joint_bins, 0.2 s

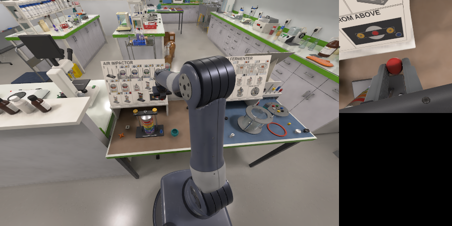R joints -16 32 80 -6 46 13, 596 134 244, 38 3 -93, 10 -99 1, 24. Torso joints 528. Base. Head -6 49. Camera 19 146 751, 65 -7 -75, -11 -99 0

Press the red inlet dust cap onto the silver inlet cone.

110 118 137 119 131 151 36 128 128 128 128 128 128
